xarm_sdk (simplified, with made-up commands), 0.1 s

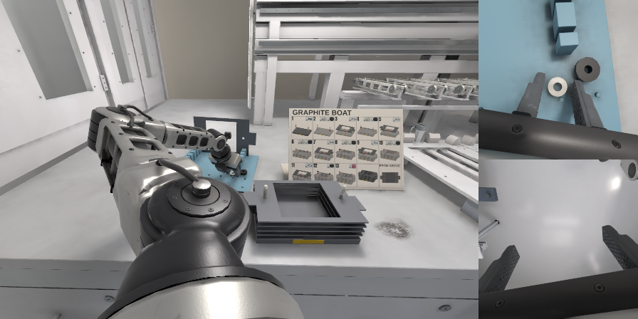R 160 -554 1023, 0 0 -100, 0 100 0, 110. L 188 744 850, 35 38 -85, 74 -68 0, 35. Base. Head 77 28. Camera 61 89 1261, 20 86 -47, 97 -23 0
right.set_servo_cartesian([160.1, -554.1, 1023.1, 180.0, 0.0, -180.0])
right.set_gripper_position(850)
left.set_servo_cartesian([187.6, 744.3, 849.9, -180.0, -31.4, 47.3])
left.set_gripper_position(273)
base.move(0.0, 0.0, 0.0)
head.move(76.8, 27.8)

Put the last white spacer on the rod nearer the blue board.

right.set_servo_cartesian([160.1, -554.0, 1023.2, 180.0, 0.0, -180.0])
left.set_servo_cartesian([187.6, 744.4, 849.6, -180.0, -31.3, 47.4])
left.set_gripper_position(3)
base.move(-0.1, 0.0, 0.0)
head.move(76.7, 27.8)
